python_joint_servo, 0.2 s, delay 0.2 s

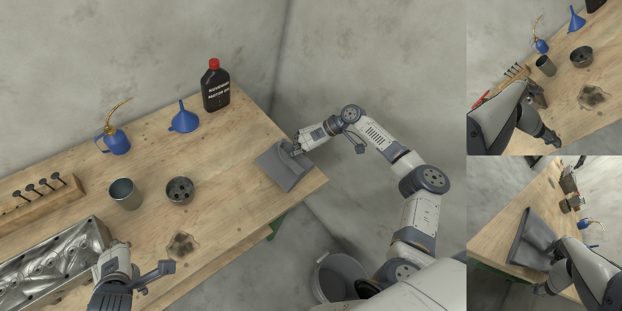R joints 79 71 -78 68 123 -73 -97, 485 -372 40, 31 -5 -95, 14 99 0, 49, tips 15 3 125, 15 91 126, 6 44 74, -10 40 66, -21 39 59. L joints 57 70 -28 125 71 -96 43, 409 260 150, 0 0 -100, -100 0 0, 96, tips 15 12 123, 21 -106 124, 4 -106 125, -13 -107 122, -28 -104 102. Torso joints 547. Camera 202 118 790, 45 -30 -84, -55 -83 0
right.servo_j([1.375, 1.237, -1.355, 1.184, 2.149, -1.273, -1.692])
right.gripper.move(0.049)
right.move_thumb(0.015, 0.003, 0.125)
right.move_index(0.015, 0.091, 0.126)
right.move_middle(0.006, 0.044, 0.074)
right.move_ring(-0.010, 0.040, 0.066)
right.move_little(-0.021, 0.039, 0.059)
left.servo_j([0.996, 1.228, -0.482, 2.189, 1.245, -1.668, 0.743])
left.gripper.move(0.096)
left.move_thumb(0.015, 0.012, 0.123)
left.move_index(0.021, -0.106, 0.124)
left.move_middle(0.004, -0.106, 0.125)
left.move_ring(-0.013, -0.107, 0.122)
left.move_little(-0.028, -0.104, 0.102)
torso.move(0.547)

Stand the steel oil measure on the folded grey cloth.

right.servo_j([1.424, 1.212, -1.330, 1.007, 2.118, -1.374, -1.681])
right.move_index(0.015, 0.091, 0.125)
right.move_ring(-0.010, 0.040, 0.065)
right.move_little(-0.021, 0.039, 0.060)
